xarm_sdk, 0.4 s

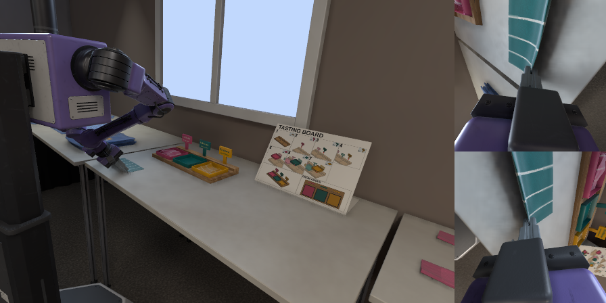R 346 39 19, 62 -17 -77, 74 -20 64, 2. L 392 205 21, 62 -17 -77, -74 20 -64, 2. Base. Camera -434 -860 473, 86 41 -29, 45 -89 8
right.set_servo_cartesian([345.8, 39.1, 19.1, 140.1, 0.0, 74.8])
right.set_gripper_position(19)
left.set_servo_cartesian([391.6, 204.6, 21.1, -140.2, 0.0, -105.1])
left.set_gripper_position(18)
base.move(0.0, 0.0, 0.0)

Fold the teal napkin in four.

right.set_servo_cartesian([346.2, 38.6, 21.1, 139.8, 0.1, 74.8])
right.set_gripper_position(154)
left.set_servo_cartesian([391.9, 204.9, 21.6, -140.2, 0.0, -105.1])
left.set_gripper_position(135)
